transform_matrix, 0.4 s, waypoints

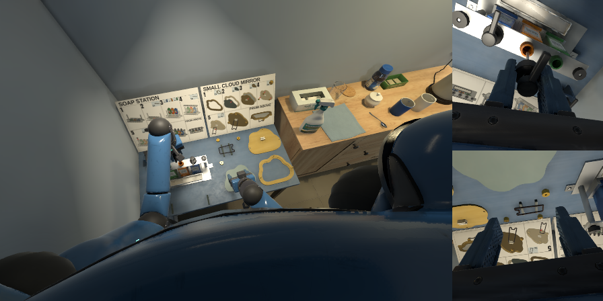R 352 -136 136, 63 3 -78, -5 100 0, 70. L 484 120 205, 0 0 -100, -25 97 0, 31. Base. Camera 91 -15 951, 44 -11 -89, -24 -97 0
right matrix: -0.777 -0.054 0.628 0.352 -0.043 0.999 0.034 -0.136 -0.629 0.000 -0.778 0.136; gripper: 0.070
left matrix: -0.967 -0.254 0.000 0.484 -0.254 0.967 0.000 0.120 0.000 0.000 -1.000 0.205; gripper: 0.031
base: 0.000 0.000 0.000

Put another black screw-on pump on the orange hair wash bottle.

right matrix: -0.778 -0.052 0.627 0.351 -0.040 0.999 0.033 -0.136 -0.628 0.001 -0.779 0.136
left matrix: -0.972 -0.235 0.006 0.484 -0.235 0.972 0.001 0.120 -0.006 0.000 -1.000 0.177; gripper: 0.020
base: 0.000 0.000 -0.001
